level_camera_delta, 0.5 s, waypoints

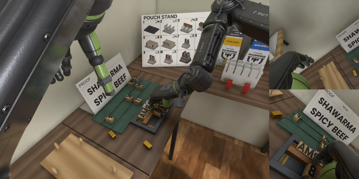R 64 474 430, -7 100 4, -85 -8 52, 14, tips 15 26 124, 15 66 125, 7 45 63, -10 43 56, -22 42 51. L -104 162 228, 0 100 0, 85 0 -53, 96, tips 15 12 123, 21 -106 124, 4 -106 125, -13 -107 122, -28 -104 102. Base. Camera 514, -4 64 77, 100 7 0

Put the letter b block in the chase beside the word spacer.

R503501504500500500486t500513496i501489497m500499501r500499500l500500500 L500500500 B500500500
